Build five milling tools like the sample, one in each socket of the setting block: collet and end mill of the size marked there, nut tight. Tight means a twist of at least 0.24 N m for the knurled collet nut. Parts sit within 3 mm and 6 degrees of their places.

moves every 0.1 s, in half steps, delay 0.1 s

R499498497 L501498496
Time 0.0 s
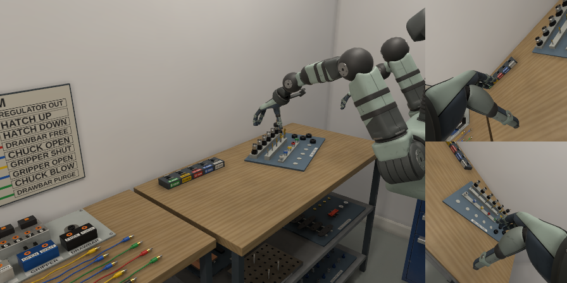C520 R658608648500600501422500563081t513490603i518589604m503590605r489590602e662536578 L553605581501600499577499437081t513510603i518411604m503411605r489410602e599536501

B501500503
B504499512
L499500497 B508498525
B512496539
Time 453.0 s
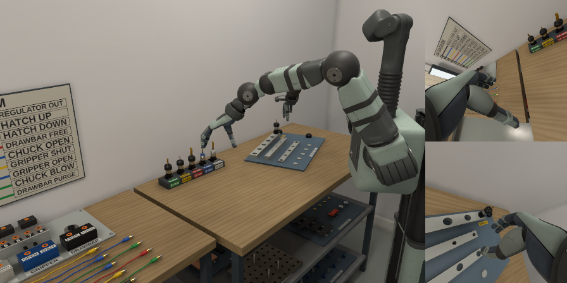C520 R595635710500600501502499600042t512512605i520566605m505567605r492534556e630553633 L504605529501600500598499481081t513510603i518411604m503411605r489410602e582536481

hold
hold
hold
hold
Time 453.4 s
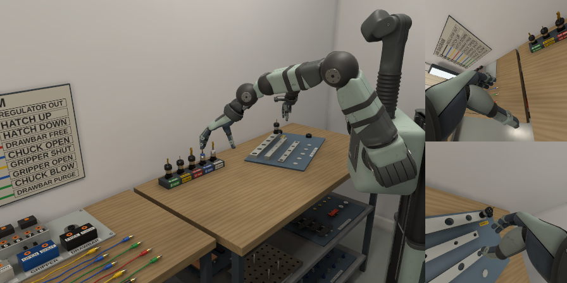C520 R594635710501600501501499600042t512512605i520566605m505567605r492534556e630553633 L504605529501600500598499482081t513510603i518411604m503411605r489410602e583536481

hold
hold
hold
R518508509t501499500i500501500m500501500e495506504
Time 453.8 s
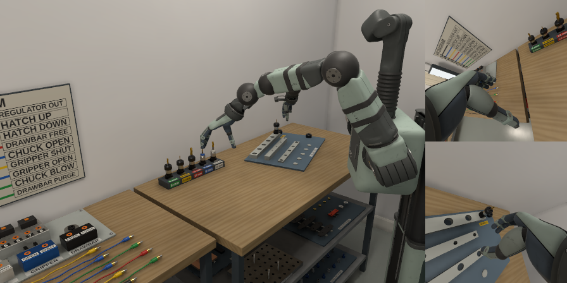C520 R595635710501600501501499600042t512512605i520566605m505567605r492534556e630553633 L504605529501600500598499482081t513510603i518411604m503411605r489410602e583536481

R538520522e496510507
R559534538e495520513
R576544552e491530520
R590552561e489544528
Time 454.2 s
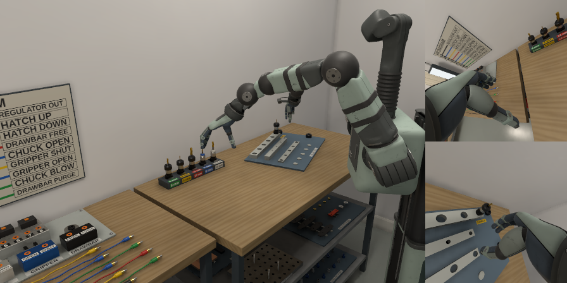C520 R601639714501600501501499600043t513511605i520567605m505567605r492534556e630555635 L504605529501600500598499482081t513510603i518411604m503411605r489410602e583536481

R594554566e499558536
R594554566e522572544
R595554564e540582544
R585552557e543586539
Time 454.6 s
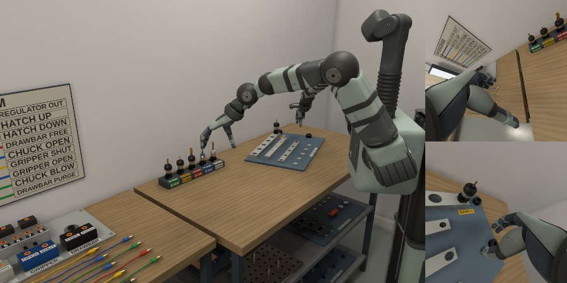C520 R619650728501600501501499600044t513511605i520567605m505567605r492534556e631566642 L504605529501600500598499482081t513510603i518411604m503411605r489410602e583536481

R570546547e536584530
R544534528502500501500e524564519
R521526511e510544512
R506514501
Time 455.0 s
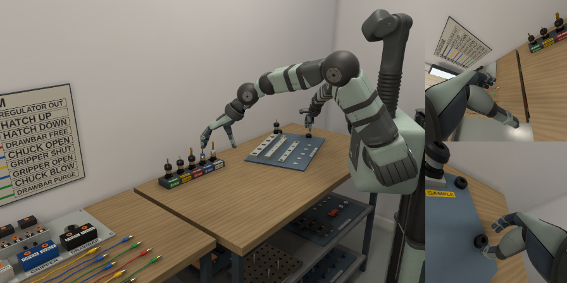C520 R634661739501600500501500600044t513511605i520567605m505568605r492534556e638582648 L504605529501600500598499482081t513510603i518411604m503411605r489410602e582536481

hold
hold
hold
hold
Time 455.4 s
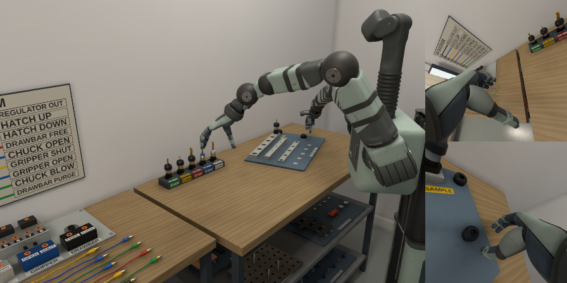C520 R635663739501600501501499600044t513511605i520567605m505568605r492534556e639584648 L504605529501600500598499482081t513510603i518411604m503411605r489410602e582536481

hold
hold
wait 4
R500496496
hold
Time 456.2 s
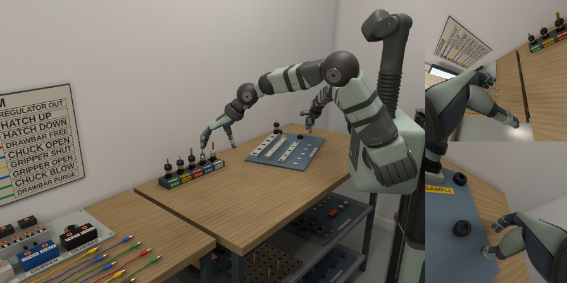C520 R635663739501600501501499600044t513511605i520567605m505568605r492534556e639584648 L504605529501600500598499482081t513510603i518411604m503411605r489410602e582536481

hold
hold
R483494493500482500500
R463490489500464500500
R447490485500450500500
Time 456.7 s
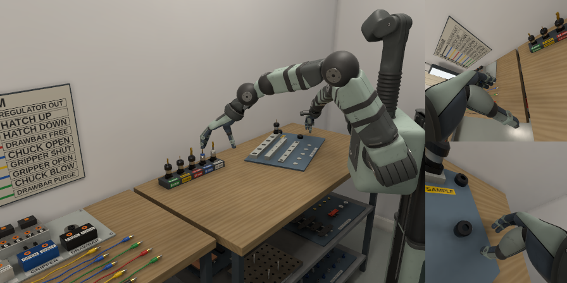C520 R633663739501600501497499600044t513511605i520567605m505568605r492534556e639584648 L504605529501600500598499482081t513510603i518411604m503411605r489410602e582536481

R440494484501448503500
R456506488501462503500
R480518491500480500500
R498514495
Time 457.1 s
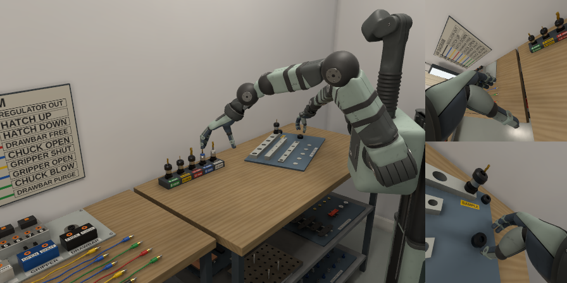C520 R622662737500600501465499593044t513511605i520567605m505568605r492534556e639585649 L504605529501600500598499482081t513510603i518411604m503411605r489410602e582536481

R502504496
hold
hold
hold
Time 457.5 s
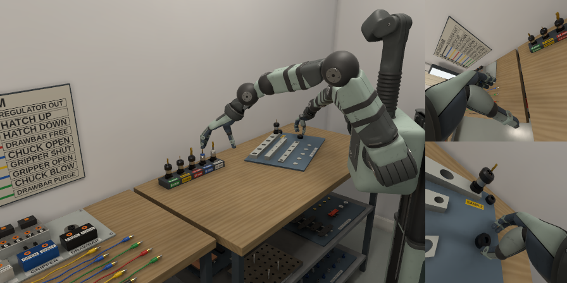C520 R621664737501600501462499592044t513511605i520567605m505568605r492534556e639587649 L504605529501600500598499482081t513510603i518411604m503411605r489410602e582536481

hold
hold
R503512495
R504526493
R503532495
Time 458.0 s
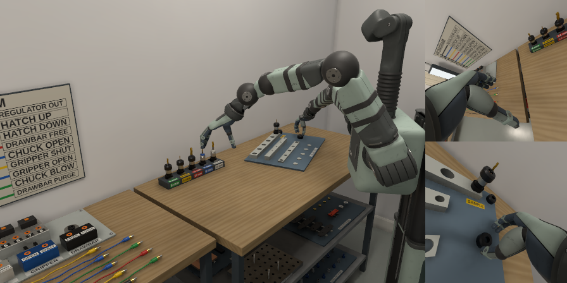C520 R622666736501600501462499592044t513511605i520567605m505568605r492534556e639587649 L504605529501600500598499482081t513510603i518411604m503411605r489410602e582536481

R502526496
R502514496
hold
hold
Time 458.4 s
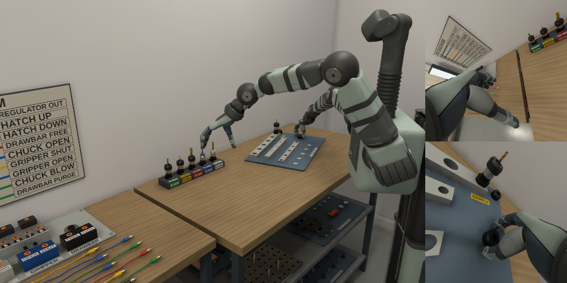C520 R622671736501600501462499592044t513511605i520567605m505568605r492534556e640592650 L504605529501600500598499482081t513510603i518411604m503411605r489410602e582536481

R503496495t500502500i500498500m500498500
Rt500505500i500495500m500495500
Rt500505500
Rt500505500i500495500m500495500
Rt500505500i500496500m500495500
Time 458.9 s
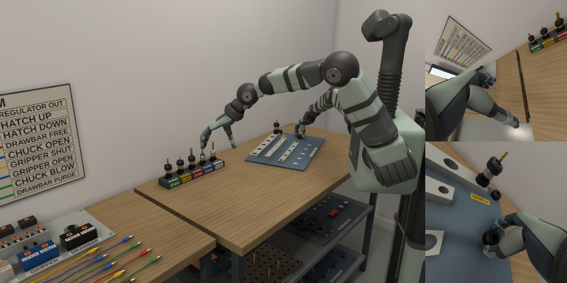C520 R622671736501600501462499592036t513515605i520563605m505564605r492534556e640592650 L504605529501600500598499482081t513510603i518411604m503411605r489410602e582536481

Rt500505499i499498500m500498500
Rt501516496i499493499m500493498r500500498
Rt502523493i499489497m500489496
Rt501520494r500500497
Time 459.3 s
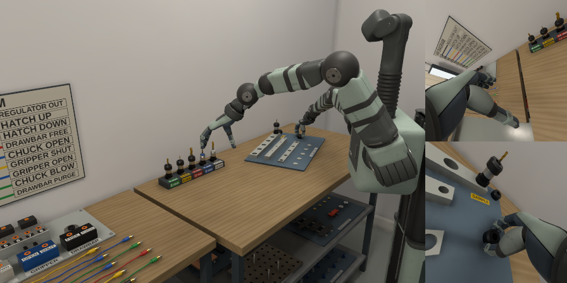C520 R622671736501600501462499593028t513519604i520560605m505560605r492534555e640592650 L504605529501600500598499482081t513510603i518411604m503411605r489410602e582536481

Ri499489497
Rt501516496i498491498m500490497r500500498
Rt501514497i498492499m500492498r500500498
Rt501512497i499494499m500494498r500500498
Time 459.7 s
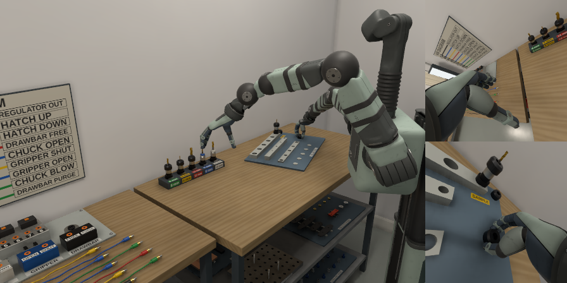C520 R622672736501600501462499593026t513520604i521559605m505559605r492534552e640592650 L504605529501600500598499482081t513510603i518411604m503411605r489410602e582536481

R502492496t501508498i499496499m500496499r500500498
R501474494499498502500t501506499i499497499m500497499r500500498
R498452490499492502500t500504499i499498499r500501498
R492426473502468501500t500506499i500496499m500496499r500501499
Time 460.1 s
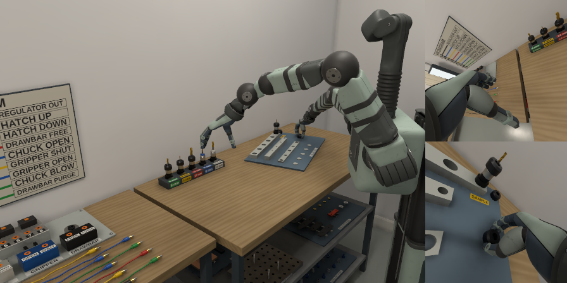C520 R622670736500600501462500592028t513519604i520559605m505560605r492534550e640591649 L504605529501600500598499482081t513510603i518411604m503411605r489410602e582536481

R487412452502440501500t500509498i500495499m500495498
R482402436502416501500t501513497i499494499m500493498r499501499e522466493
R475402428499402502500e530508500
R478418431498408499500e536542508
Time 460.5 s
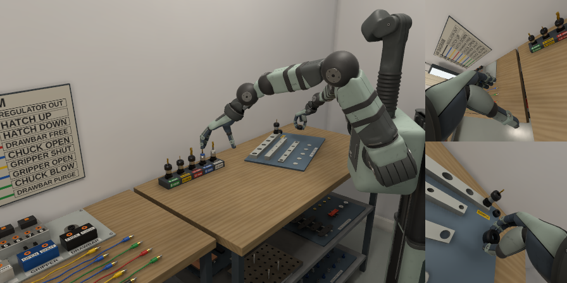C520 R618653729499600502430498572027t513519604i520559605m505559605r492535548e642580647 L504605529501600500598499482081t513510603i518411604m503411605r489410602e582536481

R482438440498422499500m500494498r500501499
R482446449500432500500e527570510
R487452457499444502500t501511498m500495498e510568507
R494460465500458500500e495542504
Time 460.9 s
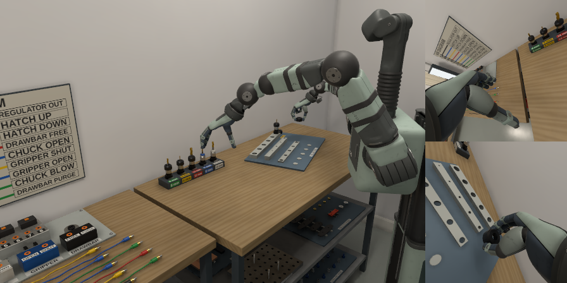C520 R613639717499600501402499521027t513519604i520559605m505559605r491536547e648589649 L504605529501600500598499482081t513510603i518411604m503411605r489410602e582536481

R499476477500476500500
Rm500495499
hold
hold
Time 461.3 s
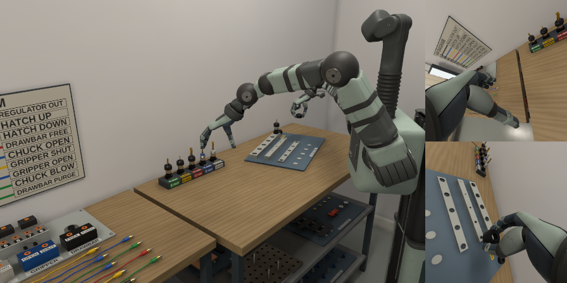C520 R613634713500600501400500502027t513519604i520559605m505559605r491536547e648594649 L504605529501600500598499482081t513510603i518411604m503411605r489410602e582536481

Rt500510498i500495499
Rt500509498
Ri500496499 B501501503
Rt500508499m500496499 B503502512
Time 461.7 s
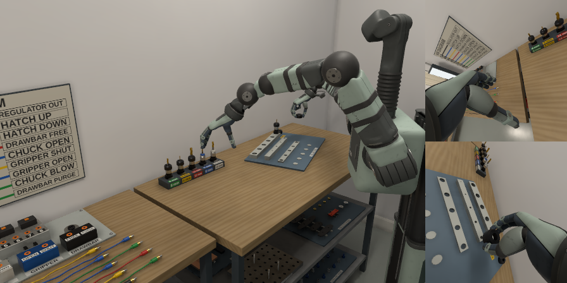C520 R613634713500600500400499502027t513519604i520559605m505559605r491536547e648594649 L504605529501600500598499482081t513510603i518411604m503411605r489410602e582536481

B506505525
B509508540
Rt501508499i499497500 B513511552
Rt501506499m500497499r500499501 B515513562
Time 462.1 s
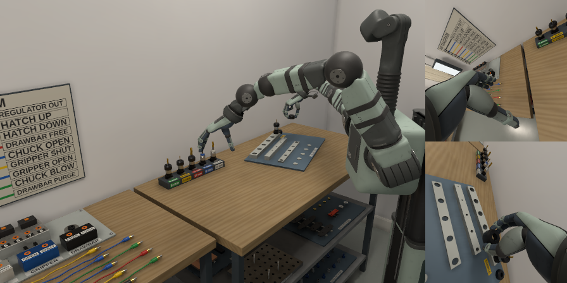C520 R598634709499600500400499495028t513519605i521559605m505559605r491536547e637594648 L502604519501600500599499488081t513510603i518411604m503411605r489410602e582536475

R500496493t501505499i499498500 B517515569
Rt500504499m500498499r500499502 B518517575
Rt500503499i500498499r500499503 B518518578
Ri500499500m500499500r500499503 B518517578
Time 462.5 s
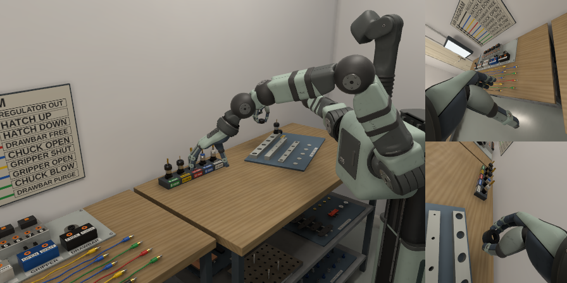C520 R554634691500600500403500476028t513518605i520559606m505559605r491535548e604594638 L497605485501600500600499508081t513510603i518411604m503411605r489410602e585536458

Rt500506499i500498499m500498499 B518516576
Rt501510498i499496499m500496499 B517515570
Rt501513497i499494498m500493498r500501498 B515514563
Rt501514497i499493499 B512512554
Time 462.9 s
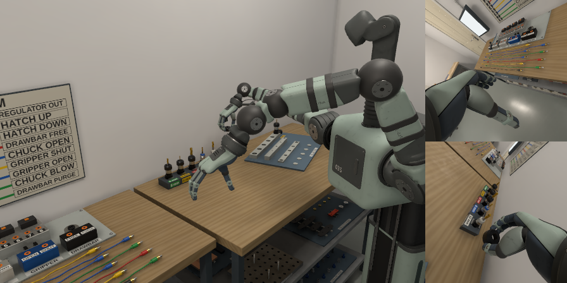C520 R511634660500600500411500455028t513519604i520559605m505559605r491534551e572594620 L500605447501600500596499529081t513510603i518411604m503411605r489410602e592536441

B510509542
Rr500501498 B507506529
Rt501511498i499494499 B504503515
Rt501509498i499495498m500495498
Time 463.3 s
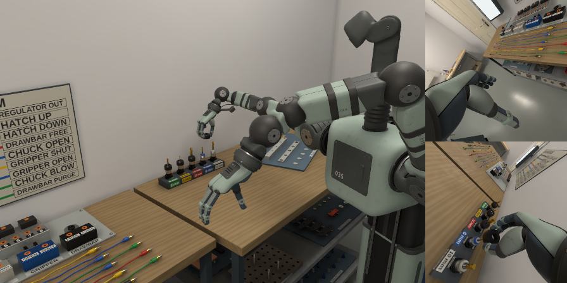C520 R489633638499600500417500444027t513519604i520559605m505559605r491536548e554594607 L506605425501600501591499541081t513510603i518411604m503411605r489410602e598536431

Rt500508499i499496499m500496499r500500499
Rt500506499i499497499m501497499
Rt500507499r500500501
Rr500500501
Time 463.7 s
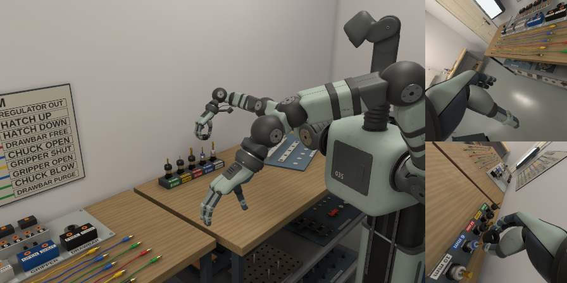C520 R488634637499600500418499443028t513519605i520559605m505559605r491536547e553594606 L506605425501600500591499542081t513510603i518411604m503411605r489410602e598536430

hold
Rm500496499
hold
hold
